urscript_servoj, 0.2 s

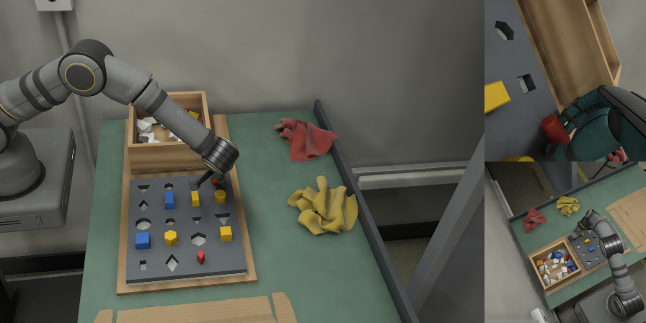R joints 7 51 -10 80 54 67 -151, 543 5 48, 27 8 -96, -21 98 2, 21, tips 12 22 104, 18 55 105, 3 55 106. Torso joints 505. Base. Camera 421 -851 897, 15 72 -67, 99 -16 5
servoj([0.1170, 0.8855, -0.1672, 1.4048, 0.9424, 1.1695, -2.6404])
rq_move(190)
set_thumb([0.012, 0.022, 0.104])
set_index([0.018, 0.055, 0.105])
set_middle([0.003, 0.055, 0.106])
set_torso([0.505])
set_base([0.000, 0.000, 0.0000])

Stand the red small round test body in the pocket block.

servoj([0.1172, 0.8863, -0.1670, 1.4037, 0.9428, 1.1693, -2.6403])
rq_move(171)
set_thumb([0.012, 0.019, 0.105])
set_index([0.018, 0.059, 0.105])
set_middle([0.003, 0.059, 0.106])
